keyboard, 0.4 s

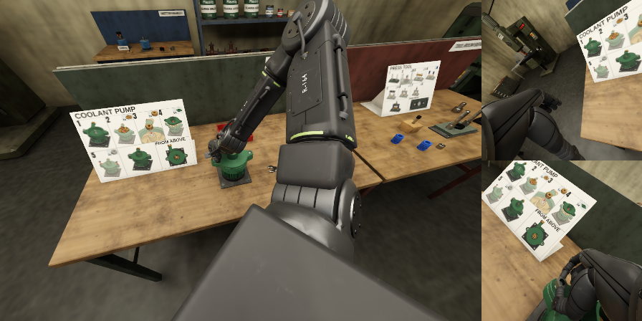R -107 475 444, -16 99 0, -48 -7 87, 5, tips 12 26 90, 16 50 92, 6 38 53, -9 36 47, -18 35 42. L -476 293 121, 0 100 0, 83 0 -56, 81, tips 13 10 103, 18 -89 104, 3 -90 105, -11 -90 102, -24 -88 86. Base. Head -56 48. Camera 598, 0 74 67, 100 0 0

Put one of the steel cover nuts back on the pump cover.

R> d2 r1 s2 e27 j1 x5 thumb 0 1 -1 index -1 1 0
